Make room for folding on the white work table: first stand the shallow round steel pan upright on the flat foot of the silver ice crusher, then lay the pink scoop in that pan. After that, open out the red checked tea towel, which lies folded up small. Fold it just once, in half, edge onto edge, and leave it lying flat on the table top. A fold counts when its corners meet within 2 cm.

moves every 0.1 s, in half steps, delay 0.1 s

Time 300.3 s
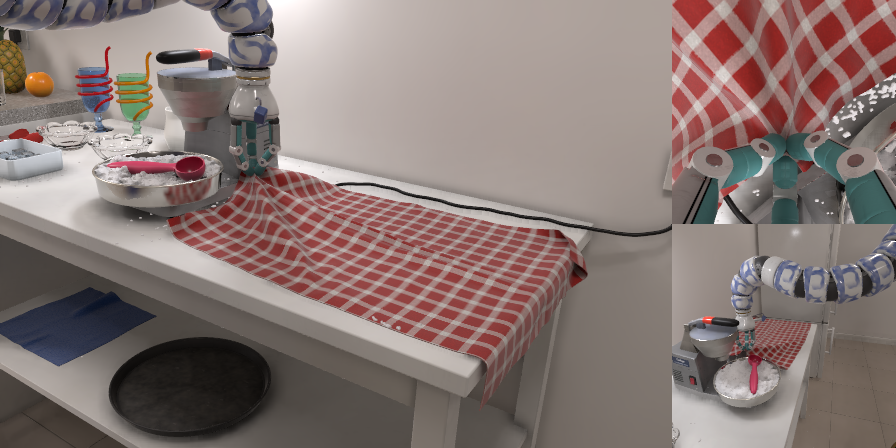C521 R466581526500600501404500527002t500493647i507506647m492506647e414506485

hold
hold
hold
hold
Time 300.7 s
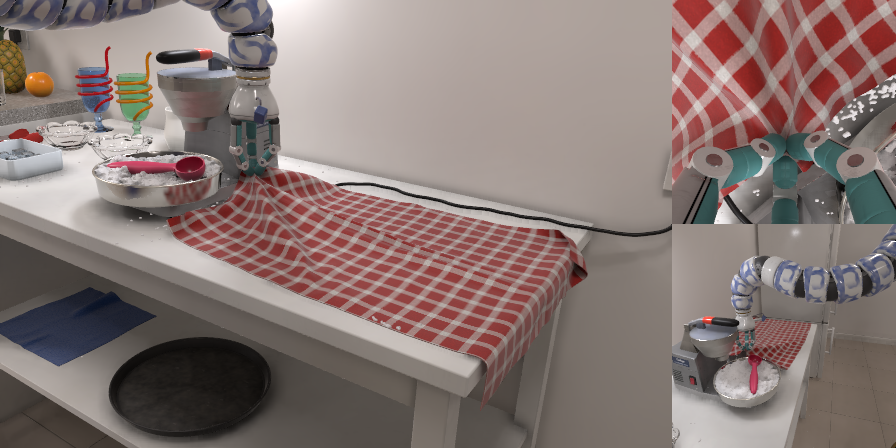C521 R466581526500600501404500527002t500493647i507506647m492506647e414506485

hold
hold
hold
hold
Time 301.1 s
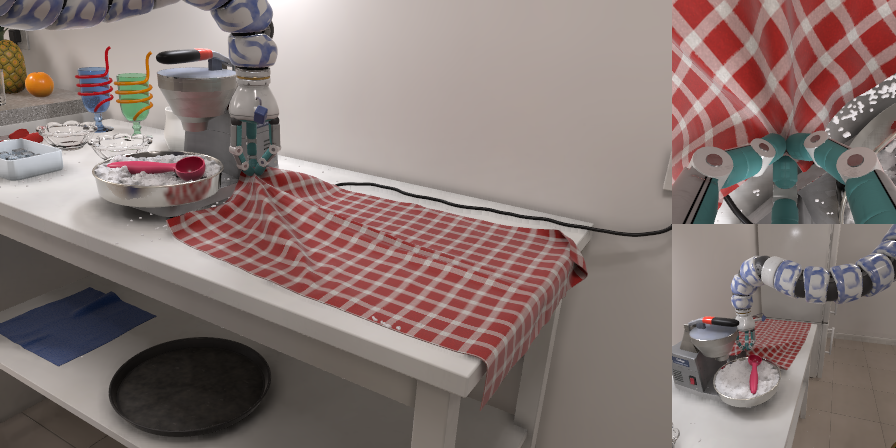C521 R466581526500600501404500527002t500493647i507506647m492506647e414506485

hold
hold
hold
hold
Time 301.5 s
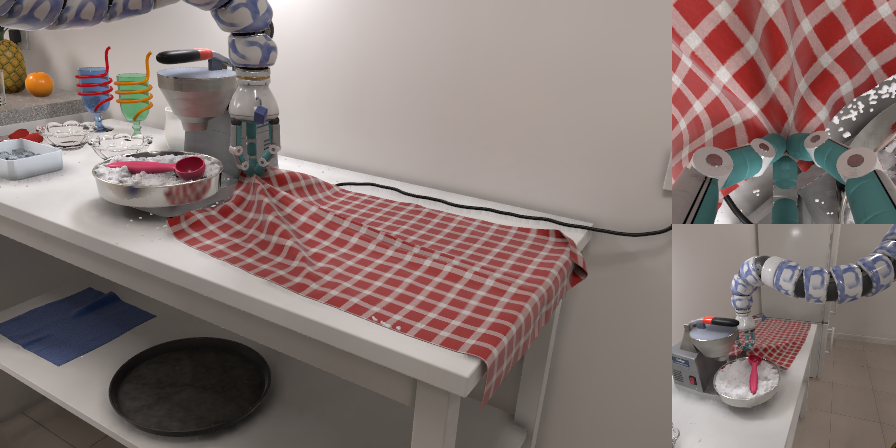C521 R466581526500600501404500527002t500493647i507506647m492506647e414506485

hold
hold
hold
hold
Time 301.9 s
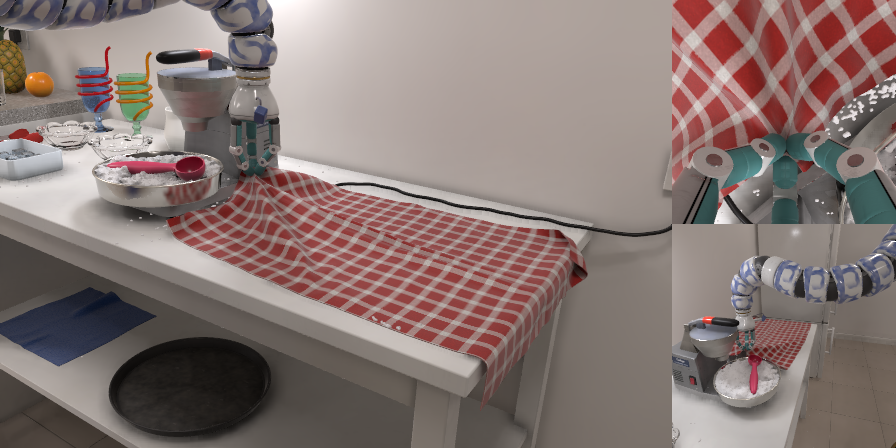C521 R466581526500600501404500527002t500493647i507506647m492506647e414506485

hold
hold
hold
hold
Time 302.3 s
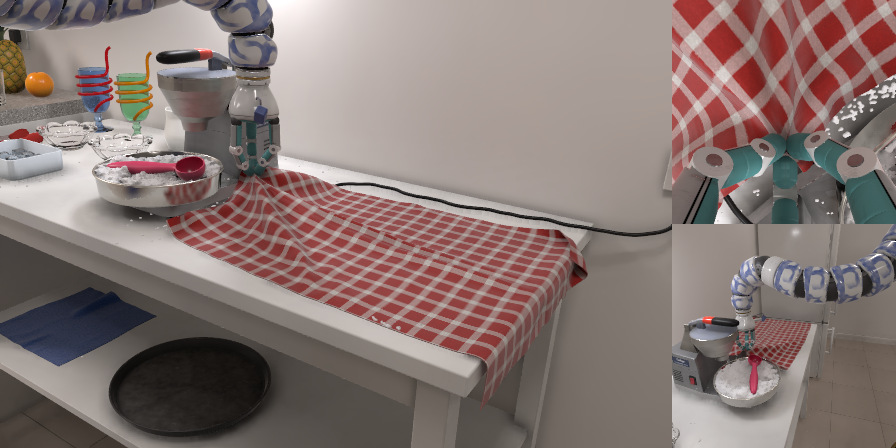C521 R466581526500600501404500527002t500493647i507506647m492506647e414506485

hold
hold
hold
hold
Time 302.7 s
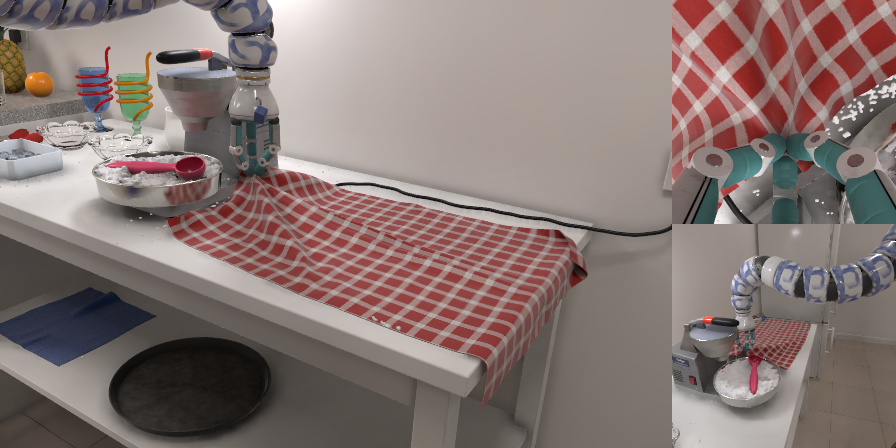C521 R466581526500600501404500527002t500493647i507506647m492506647e414506485

hold
hold
hold
hold
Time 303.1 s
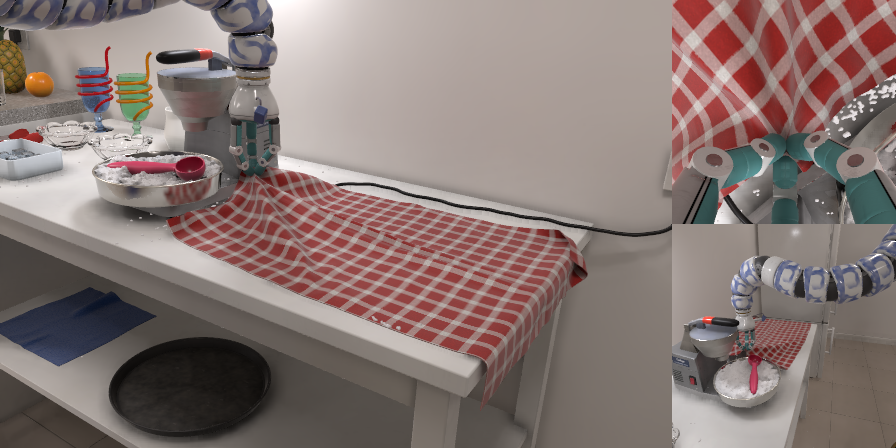C521 R466581526500600501404500527002t500493647i507506647m492506647e414506485

hold
hold
hold
hold
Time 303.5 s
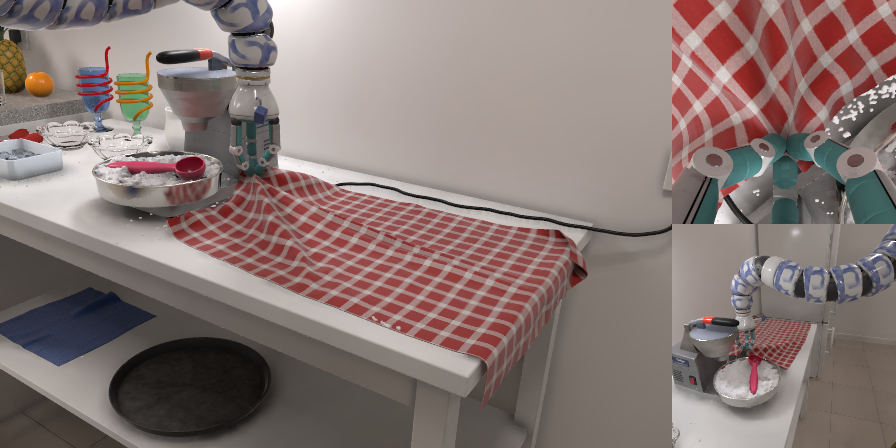C521 R466581526500600501404500527002t500493647i507506647m492506647e414506485

hold
hold
hold
R498494501
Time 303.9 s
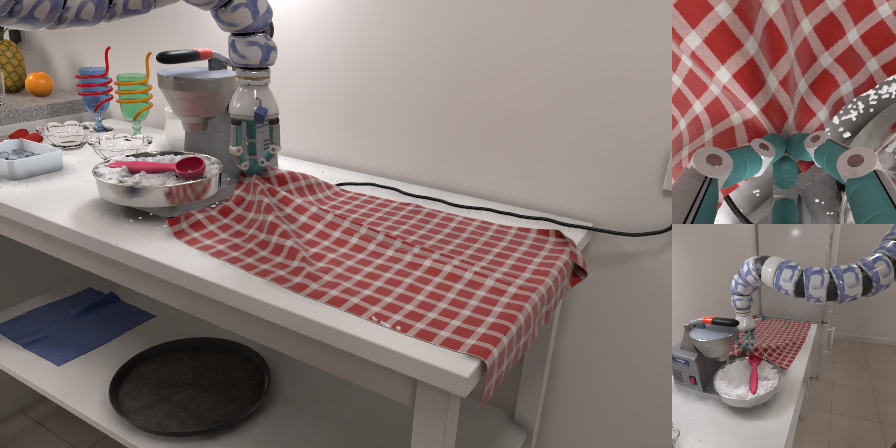C521 R466581526500600501404500527002t500493647i507506647m492506647e414506485

R501478497503500497500
R508456493508500493500
R513432487511500490500
R517416481515500488500
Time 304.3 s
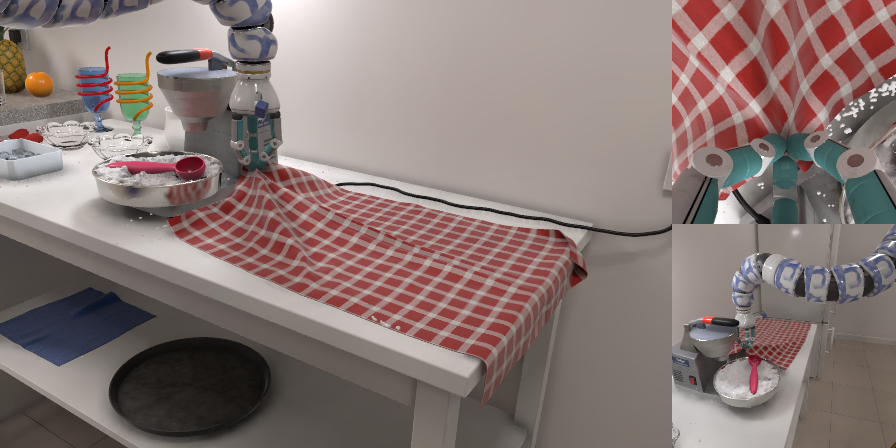C521 R468575525503600504404501527002t500493647i507506647m492506647e411504485

R527408474516500486500
R538408468516500486500e481464494
R550412460514500485500
R561416451514500485500
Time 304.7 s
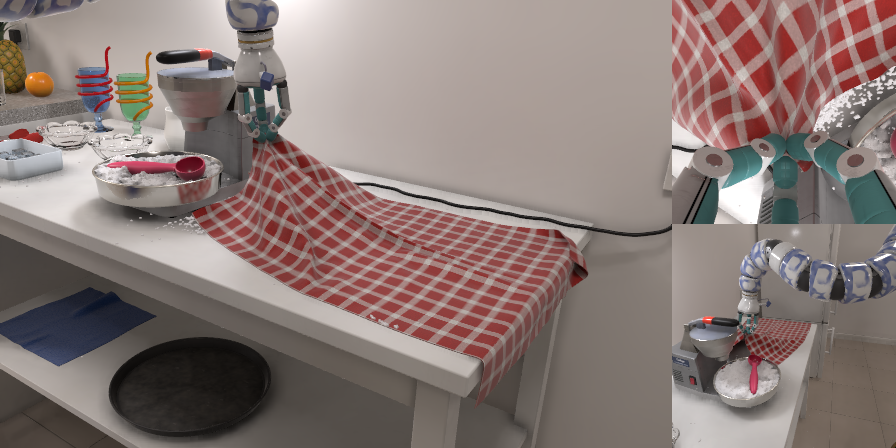C521 R476558520511598515404507528002t500493647i507506647m492506647e407498484

R571424444510500486500
R580432438508500487500
R586448436506500487500e554490485
R593458434504502486500e557482489
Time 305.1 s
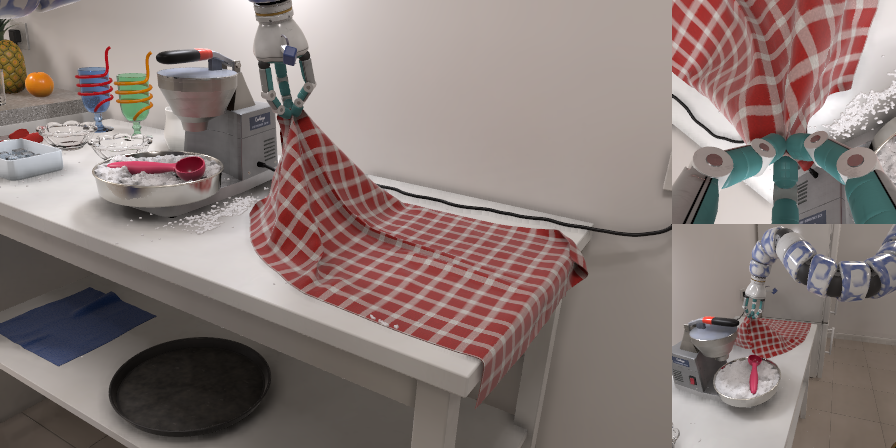C521 R487549512518596520405511528002t500493647i507506647m492506647e413496481

R597470431500502487500e560476490
R598476430498502488500e567484485
R593480432499500490500e571494480
R588482436499500490500e570502476
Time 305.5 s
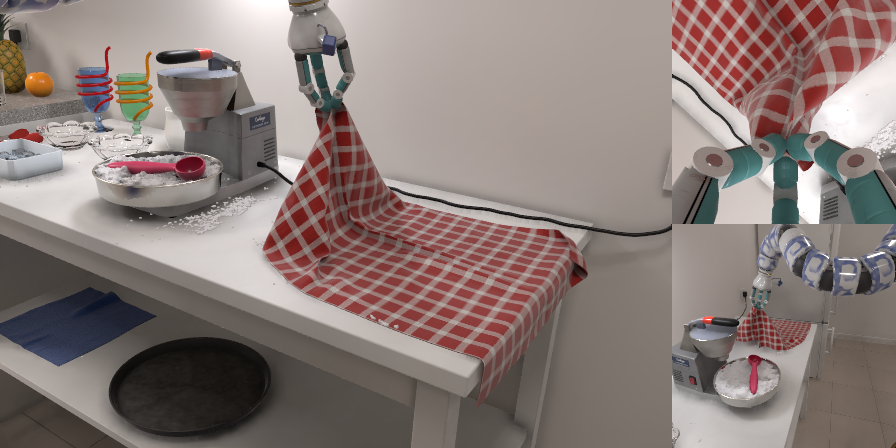C521 R504545501524595520406517529002t500493647i507506647m492506647e423493479

R573484447499500492500
R556486460500500494500
R533490474
hold
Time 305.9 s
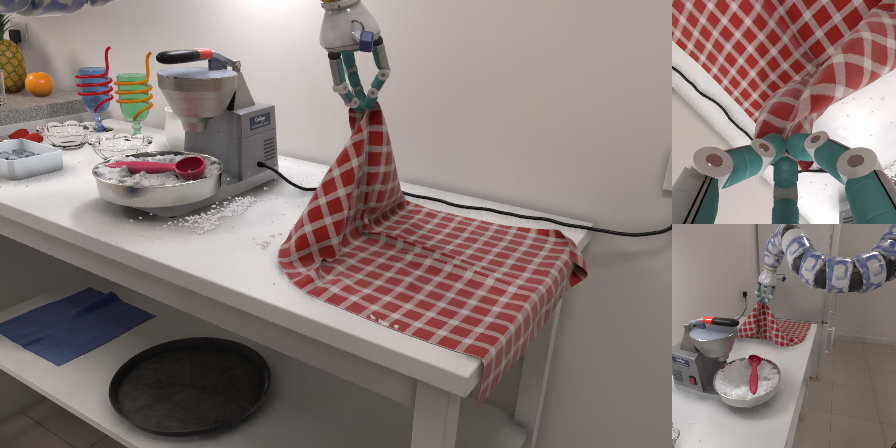C521 R515543493527594520407521529002t500493647i507506647m492506647e432493476

hold
hold
hold
hold
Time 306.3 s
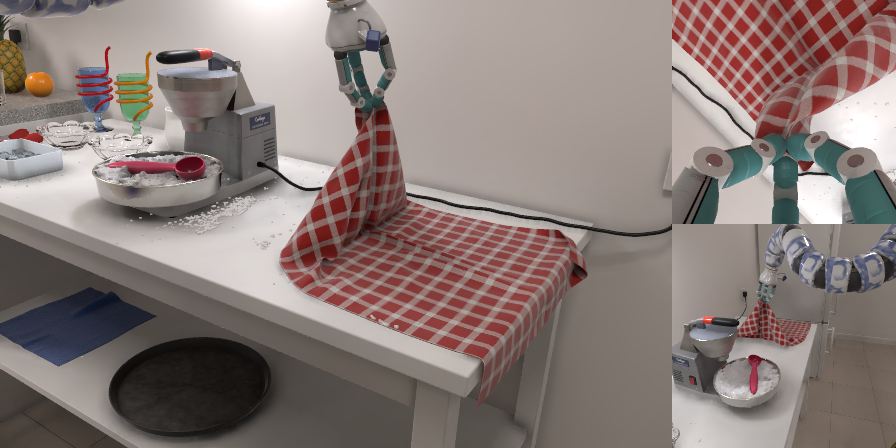C521 R516543493527594520407521529002t500493647i507506647m492506647e433494475

hold
R496498499
hold
hold
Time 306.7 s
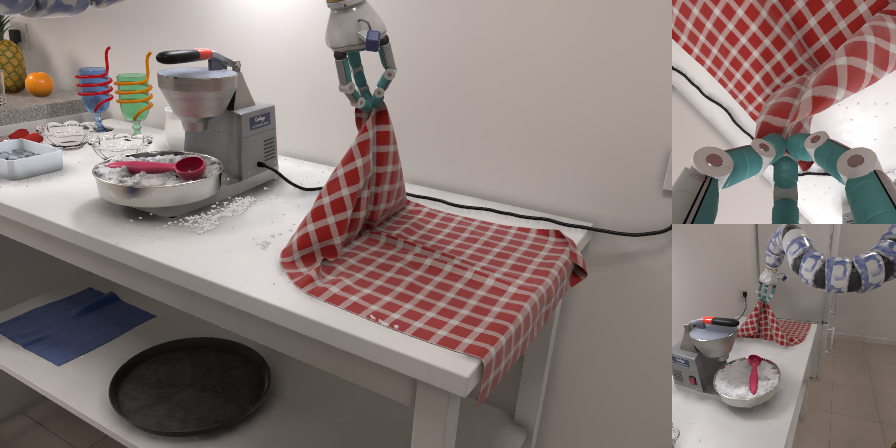C521 R516543493527594520407521529002t500493647i507506647m492506647e433494475

R496498499
hold
hold
hold
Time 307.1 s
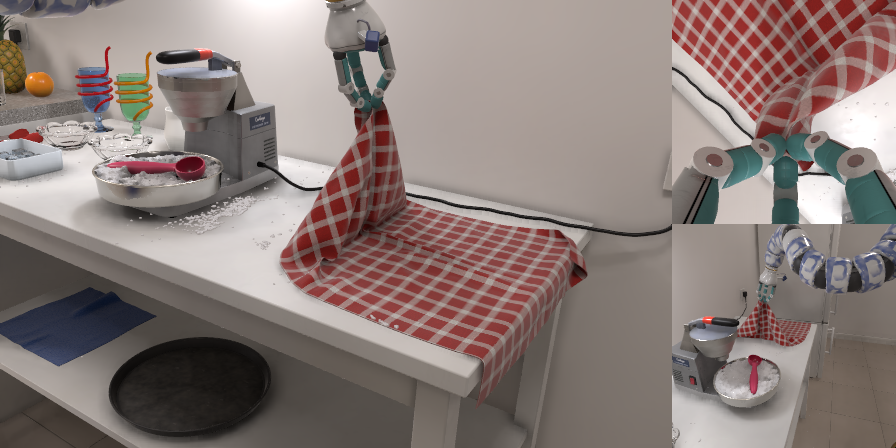C521 R515543493527594520407521529002t500493647i507506647m492506647e432494475

hold
hold
hold
hold
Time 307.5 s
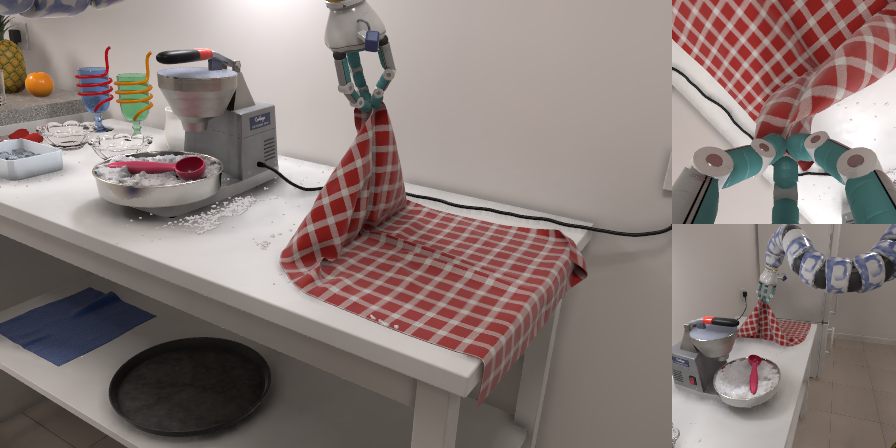C521 R515543493527594520407521529002t500493647i507506647m492506647e432494475

hold
hold
hold
hold
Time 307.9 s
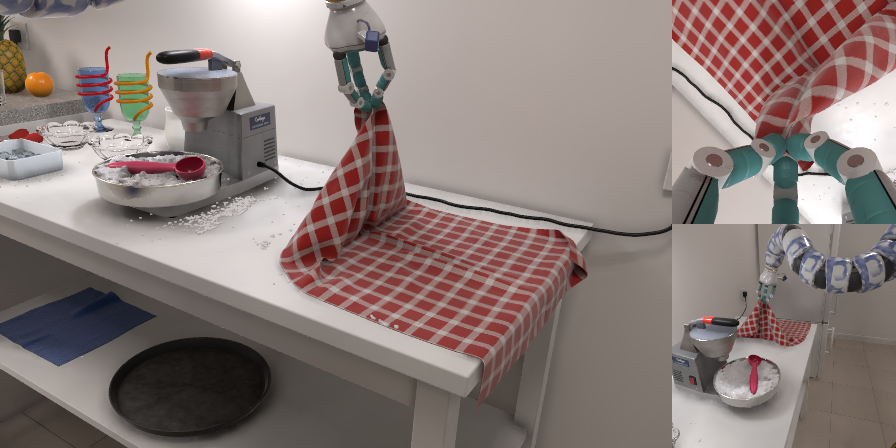C521 R515543493527594520407521529002t500493647i507506647m492506647e432494475

hold
hold
hold
hold
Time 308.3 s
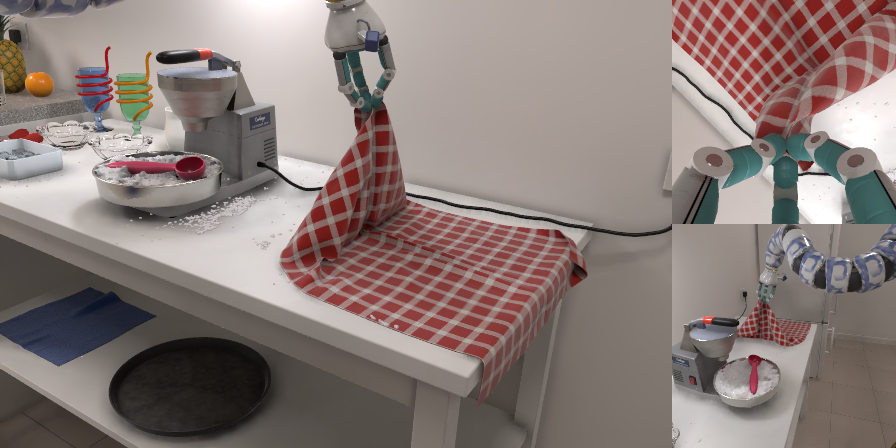C521 R515543493527594520407521529002t500493647i507506647m492506647e432494475

hold
hold
hold
hold
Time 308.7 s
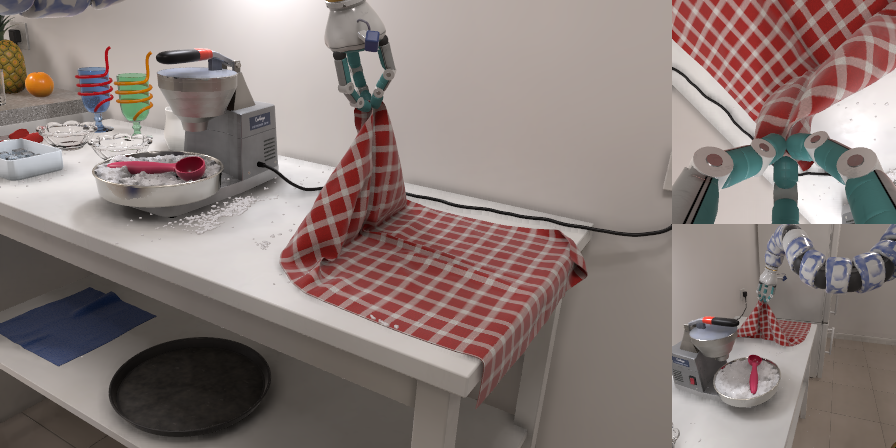C521 R515543493527594520407521529002t500493647i507506647m492506647e432494475

hold
hold
hold
hold
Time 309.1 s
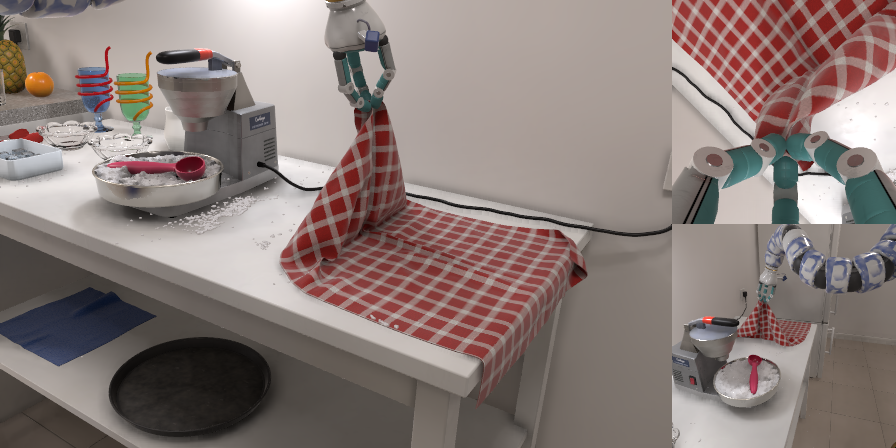C521 R515543493527594520407521529002t500493647i507506647m492506647e432494475

hold
hold
hold
hold
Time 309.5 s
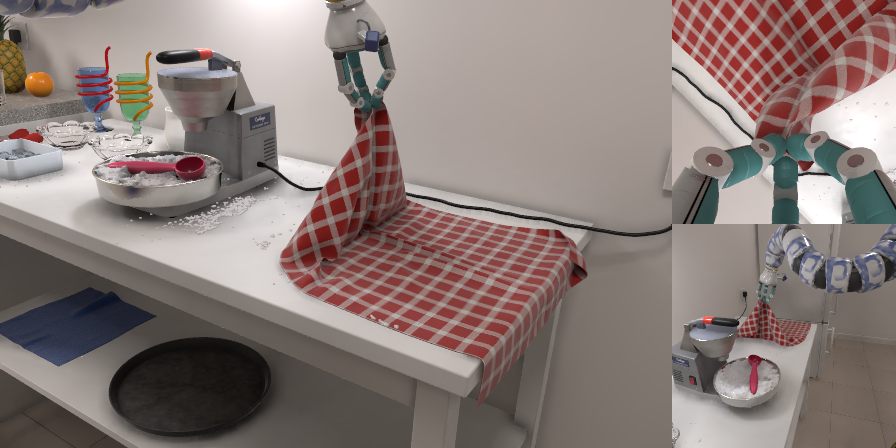C521 R515543493527594520407521529002t500493647i507506647m492506647e432494475

hold
hold
hold
hold
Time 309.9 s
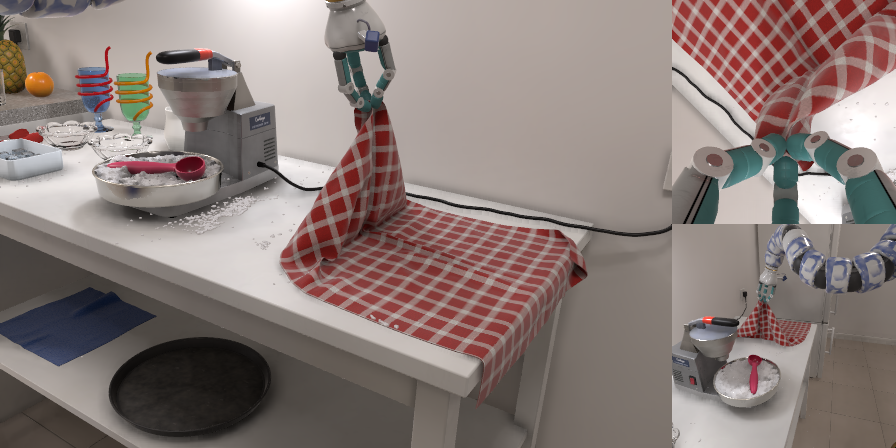C521 R515543493527594520407521529002t500493647i507506647m492506647e432494475

hold
hold
hold
hold
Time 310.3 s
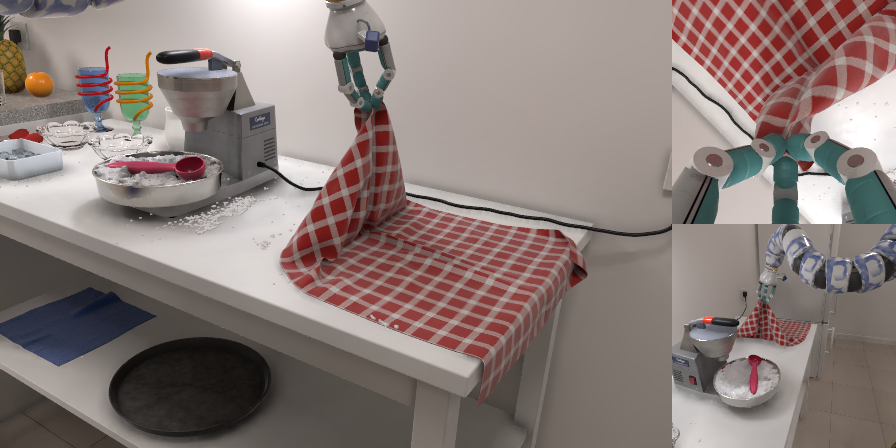C521 R515543493527594520407521529002t500493647i507506647m492506647e432494475

hold
hold
R514502487499502498500
R535506473499504498500
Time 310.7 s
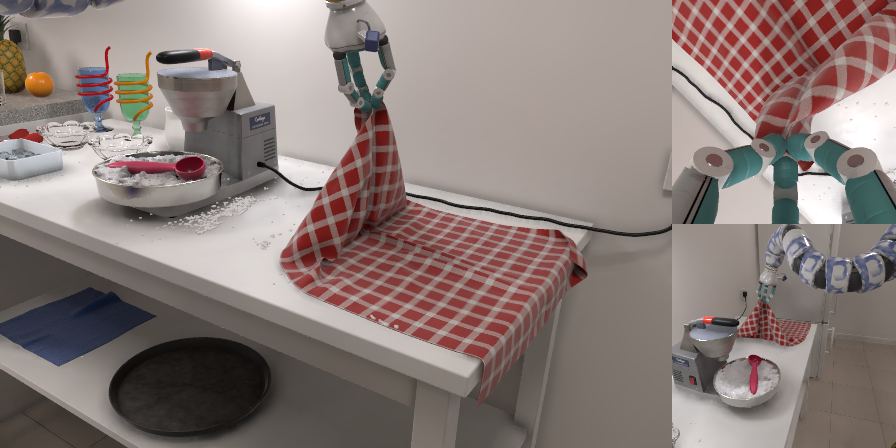C521 R516543493527594520407521529002t500493647i507506647m492506647e433494475

R563510455499506498500e559508473
R580514445497508499500e573508466
R592518434497508497500e583510459
R595524433497508497500e587514453
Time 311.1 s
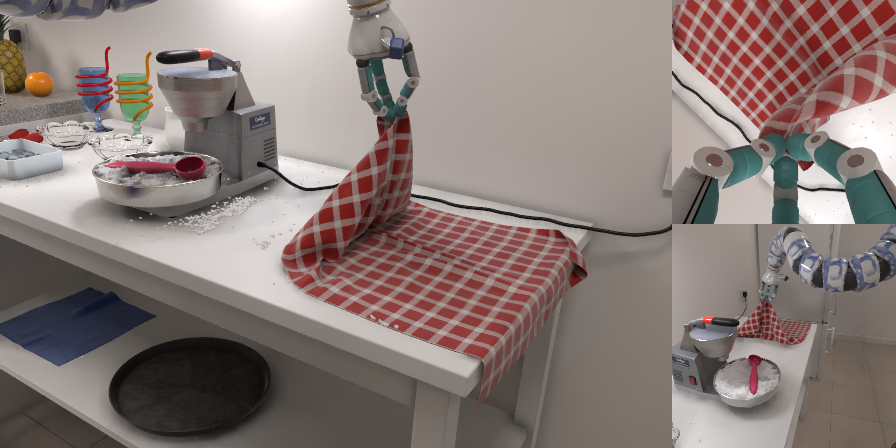C521 R530546483529594517408522533002t500493647i507506647m492506647e444495470

R592532434497508497500
R588536436
R582542442499506496500
R576546444499506496500
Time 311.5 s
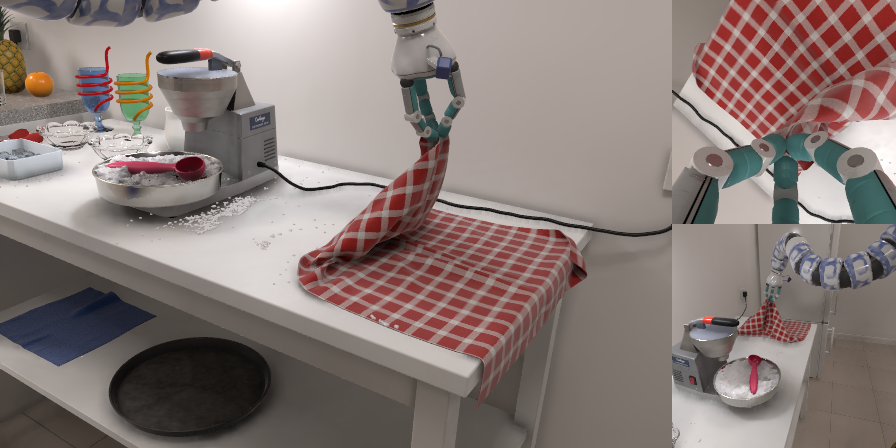C521 R543552475530594514409524535002t500493647i507506647m492506647e457499462

R571552448
R566558452499504496500
R567560454499504496500
R560564458e553524446
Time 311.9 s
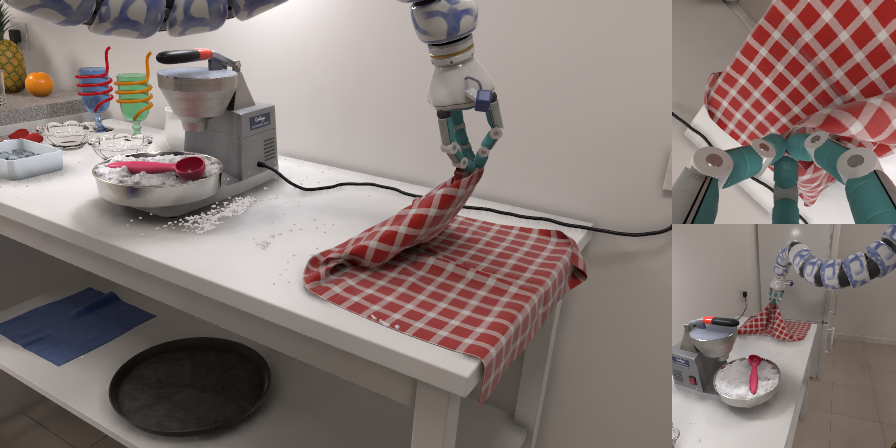C521 R555561466531594512411525537002t500493647i507506647m492506647e467504453

R553562463499502498500e548520449
R544560468e539520455
R537558472e536522456
R532560476499500498500e532524459
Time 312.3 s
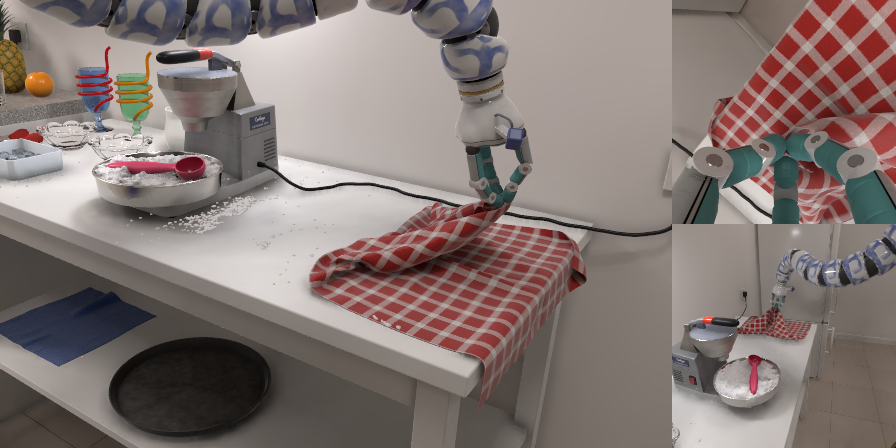C521 R564572461531594511411525538002t500493647i507506647m492506647e475507445

R532560476
R528560478
R524560479501502497500
R524554483501502496500
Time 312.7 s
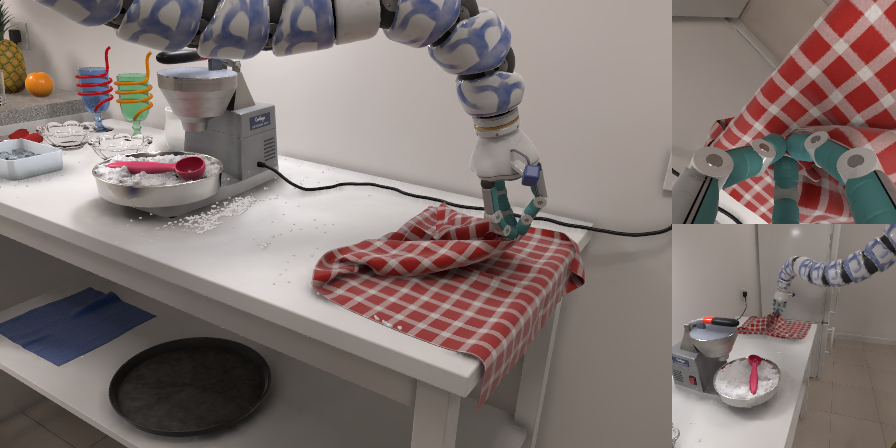C521 R569582457532594510411526538002t500493647i507506647m492506647e481510438

R515552488
R511546490
R506544492
R504538494
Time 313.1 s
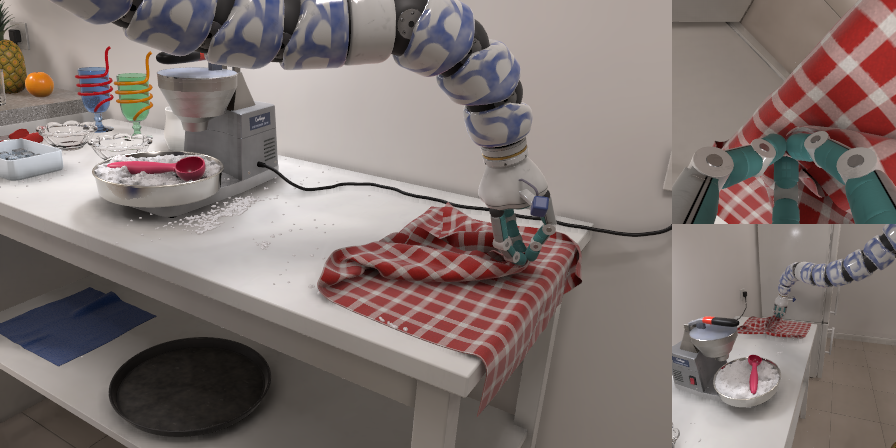C521 R572592455533594510412527539002t500493647i507506647m492506647e484513434

R505522496
hold
hold
hold
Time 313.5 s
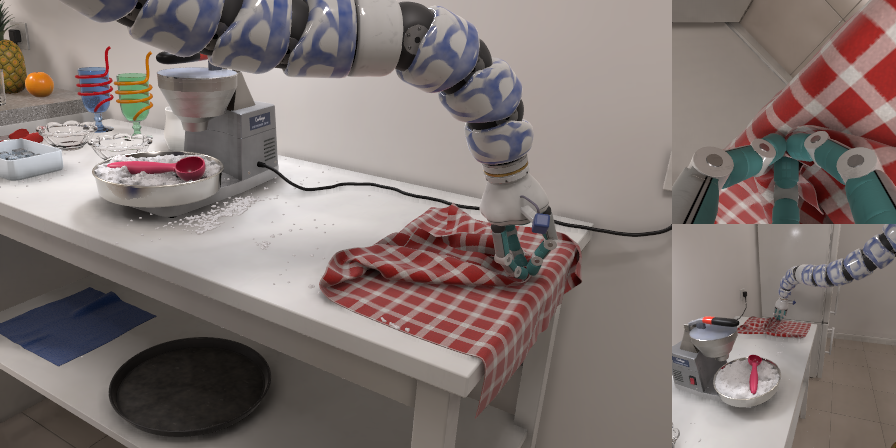C521 R573594455533594510412527539002t500493647i507506647m492506647e485514432

hold
hold
hold
hold
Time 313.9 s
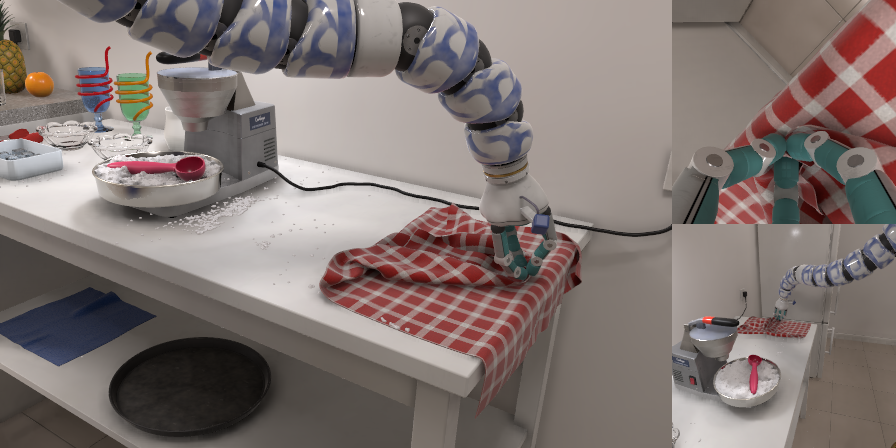C521 R573594455533594510412527539002t500493647i507506647m492506647e485514432

hold
hold
hold
hold
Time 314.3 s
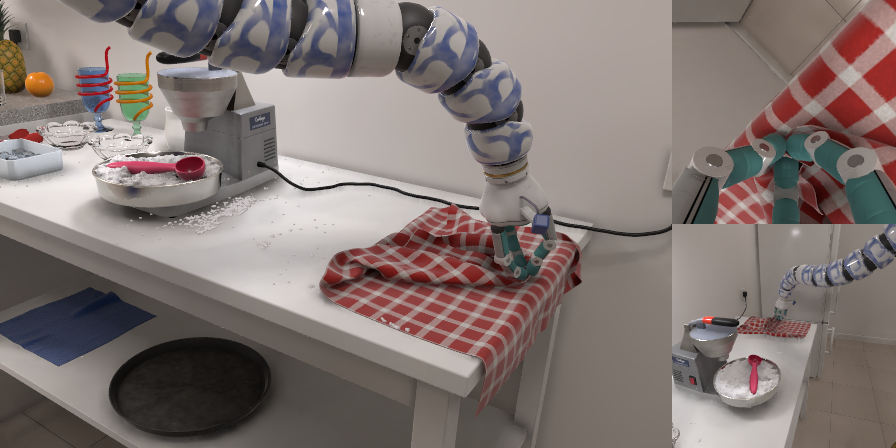C521 R573594455533594510412527539002t500493647i507506647m492506647e485514432

hold
hold
hold
hold
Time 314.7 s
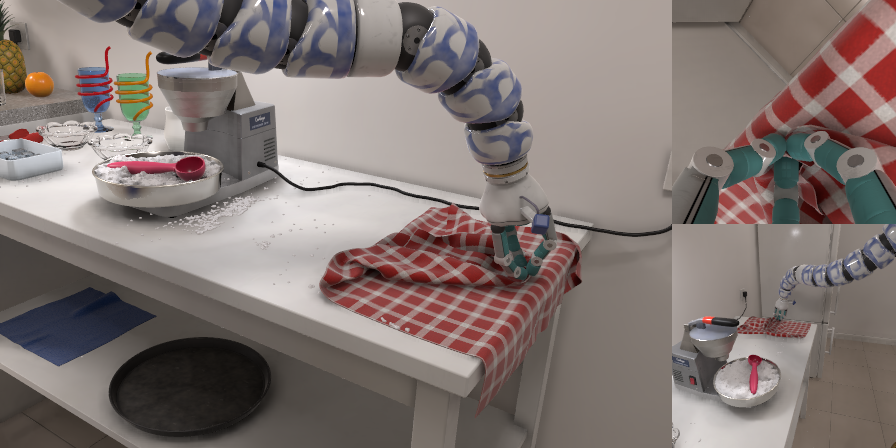C521 R573594455533594510412527539002t500493647i507506647m492506647e485514432

hold
hold
hold
hold
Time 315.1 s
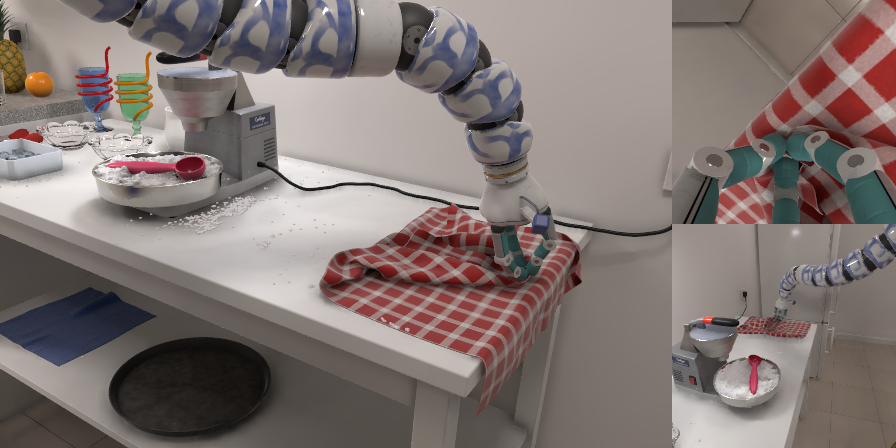C521 R573594455533594510412527539002t500493647i507506647m492506647e485514432

hold
hold
hold
hold
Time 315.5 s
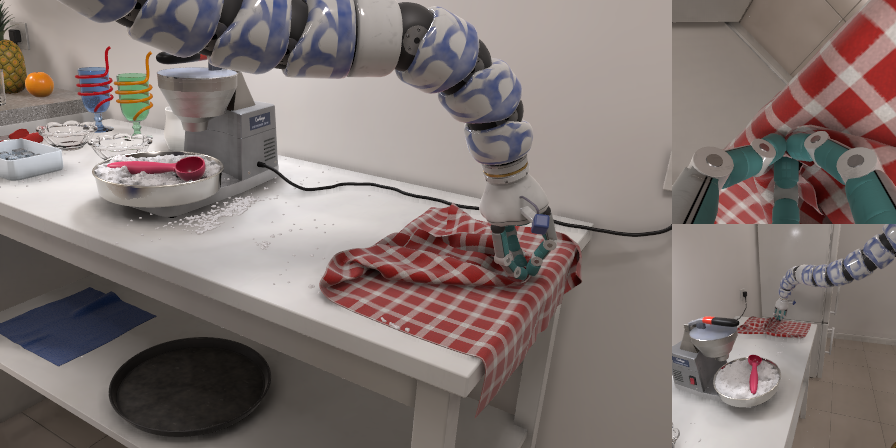C521 R573594455533594510412527539002t500493647i507506647m492506647e485514432

hold
Rt500533475i463477462m537477462
Rt500521484i474483476m526483476
Rt500498496i497496494m504496494
Rt500483499i513506499m488505499
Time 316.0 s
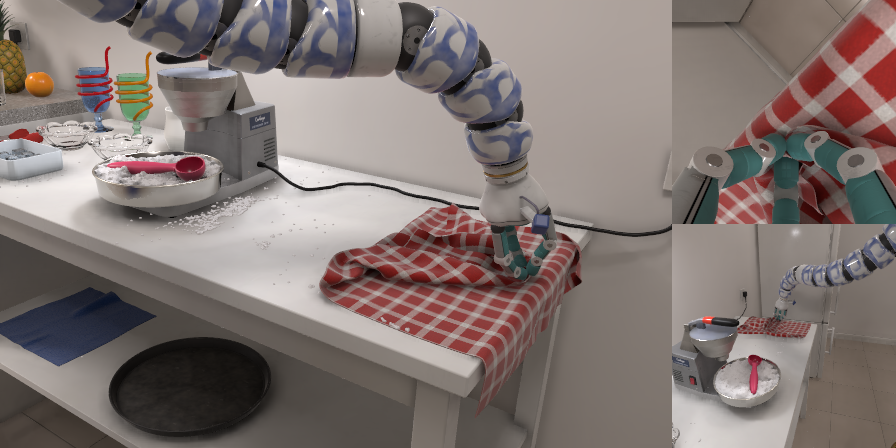C521 R573594455533594510412527539002t500493646i508506647m492506647e485514432

Rt500481501i515508500m486507500
Rt500484502i515508502m485508502
Rt500495501i506504501m493504501
Ri501501501m498501501
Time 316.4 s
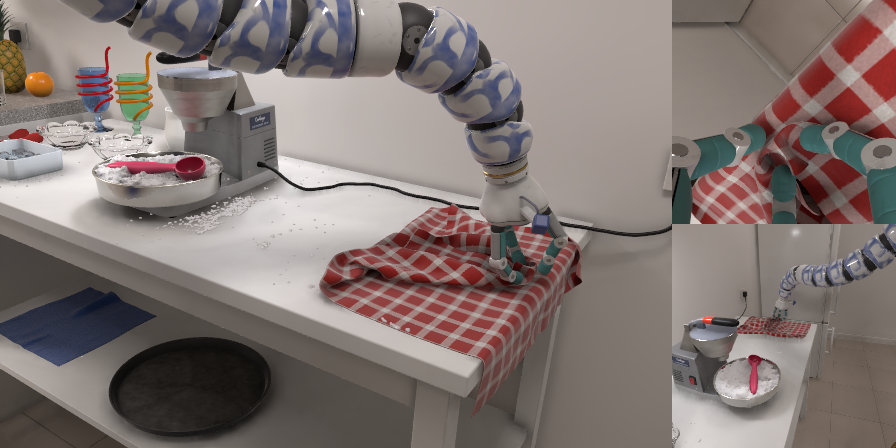C521 R573594455533594510412527539037t500473647i522513646m478513646e485514432

Rt500502500
Rt500501500m501500500
hold
hold
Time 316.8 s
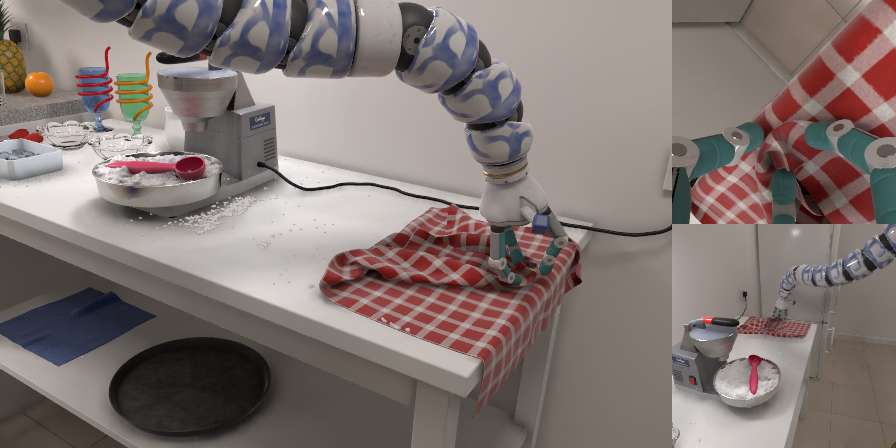C521 R573594455533594510412527539035t500475647i522513647m478513647e485514432

R496480501498500501500t500494500i505503500m495503500
R494464500499500503500t500482500i515509500m485509500
R487448500499500504500t500479500i519511500m481511500
R479440501499500504500
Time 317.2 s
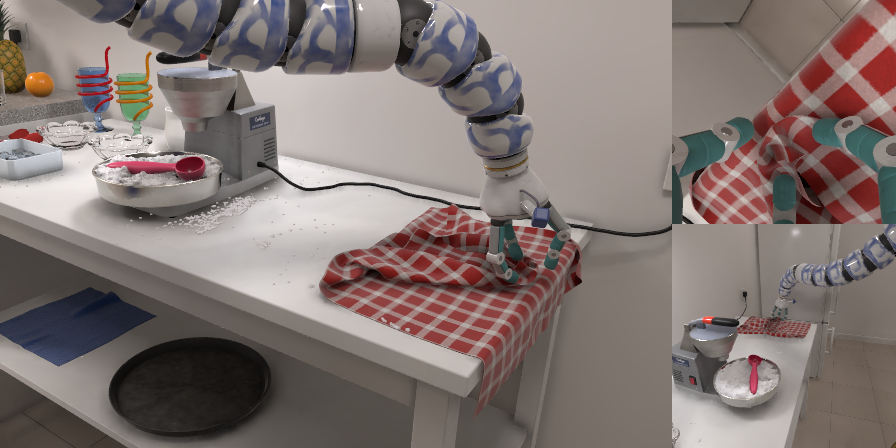C521 R572589455532594510411526539070t500456647i537522647m463522647e484513434

R465432502498502507500
R446430504497502510500
R437428503498504511500t500499500
R435432501498504511500
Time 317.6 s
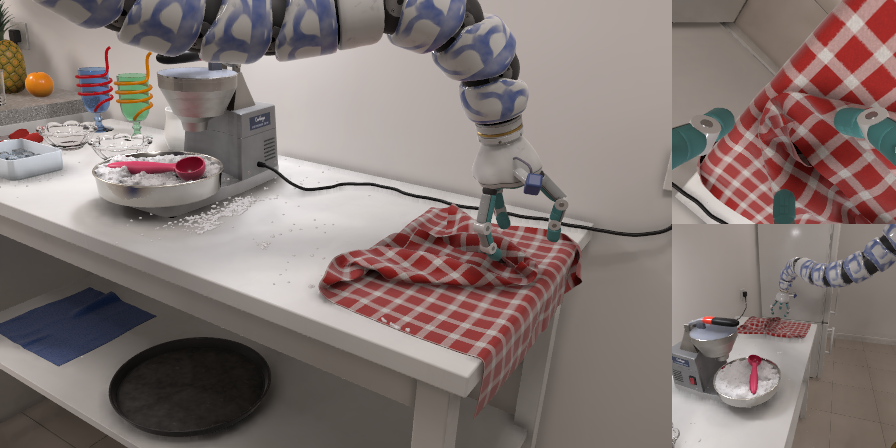C521 R564578455528596509411522540080t500452647i541524647m459524647e479510439

R445440500498504511500
R458452500
R473472501
hold
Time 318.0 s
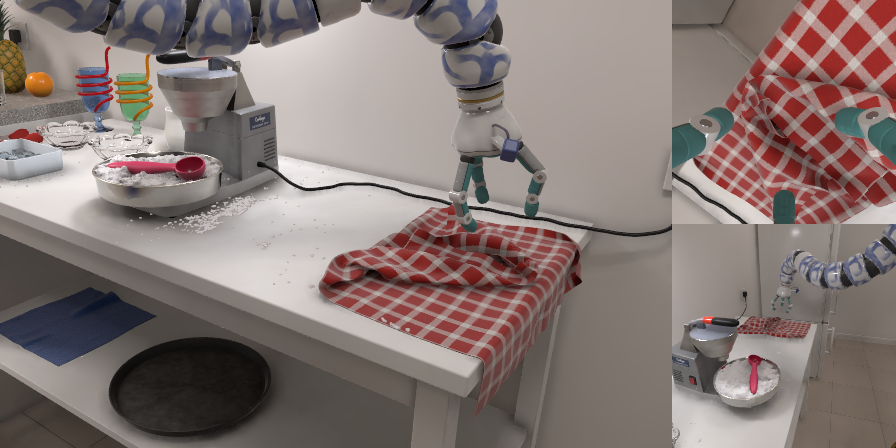C521 R558571455525597508411519541080t500452647i541524647m459524647e474508443

R492494501499500503500
hold
hold
hold
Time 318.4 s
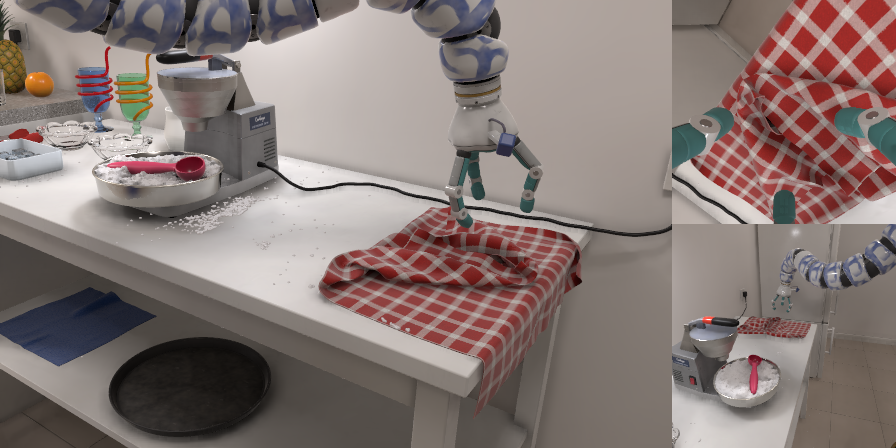C521 R557571455523597507411518541080t500452647i541524647m459524647e474508444

R498500501501508502500t500488500i510506500m490506500
R499504503501516504500t500476500i521512500m479512500
R499508504504524505500t500470500i527515500m473515500
R498512507504530505500t500480499m481511499
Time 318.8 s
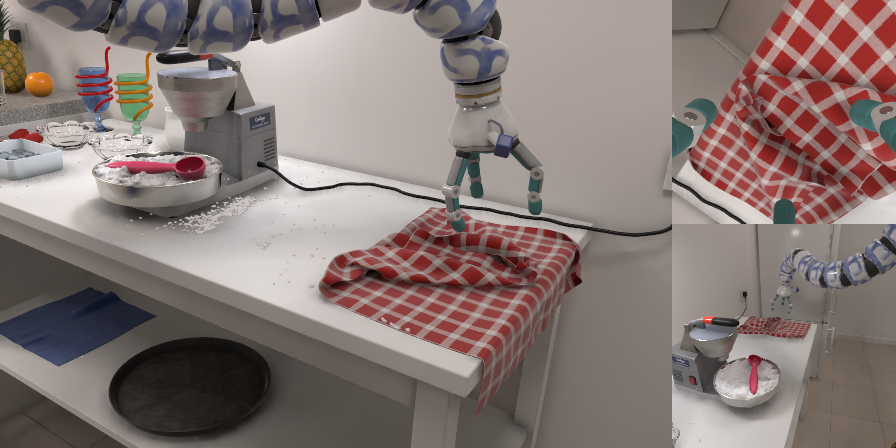C521 R557572455522597506413517547126t500429648i561535648m439535648e475507444

R498514507504536505500i509505499
R498514507503538508500t500497499
R498516507503538508500t500499500
R498514507505538507500
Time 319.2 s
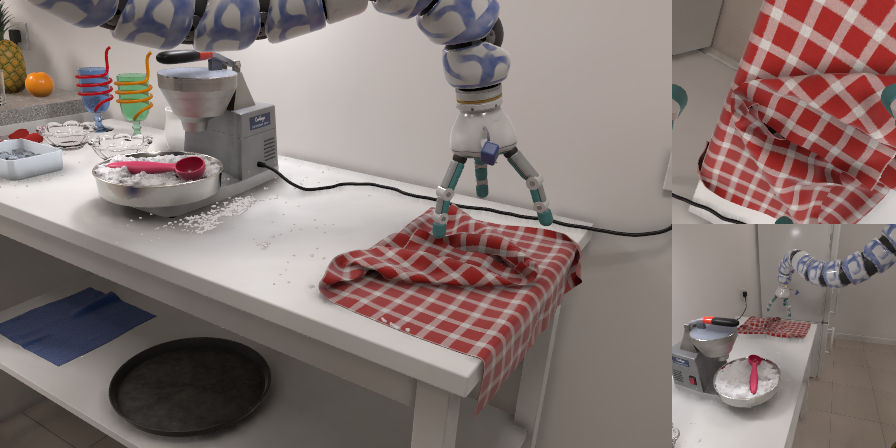C521 R557575457519598503426512566142t500419646i570540647m430540646e477507444

R498514507505538507500
R496516508505538507500
R496518508503536508500
R494518508505536507500
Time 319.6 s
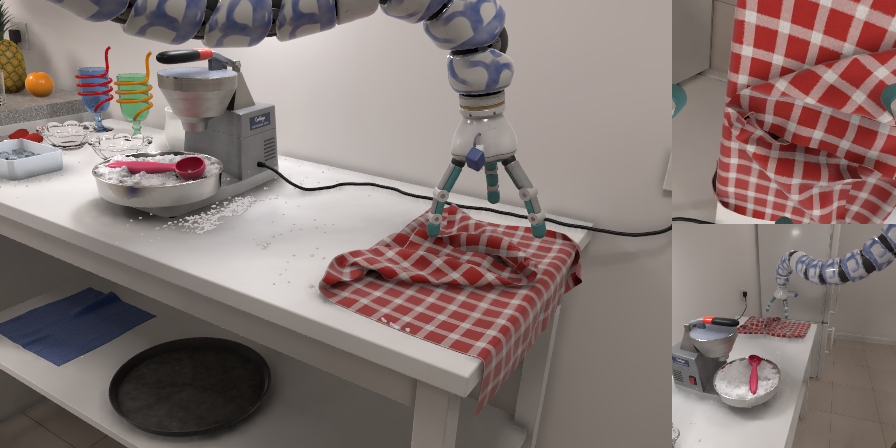C521 R557578458515599502441508580142t500419647i570540647m430541646e480506444

R496516508505538507500
R498514507505538507500
R498514507505538507500
R500514506505538507500
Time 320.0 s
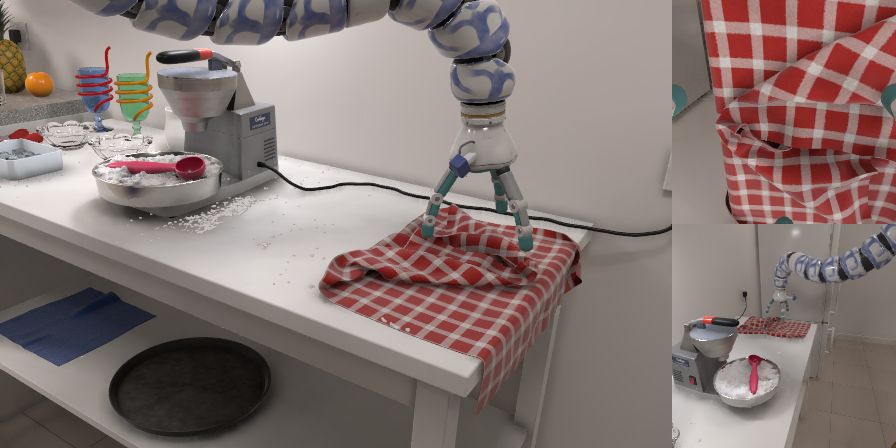C521 R557581459512599501457504590142t500419647i570540647m430541646e483505443

R500514506505538507500
R500514506505538507500
R496516508503538508500
R496518508503536508500e530484483
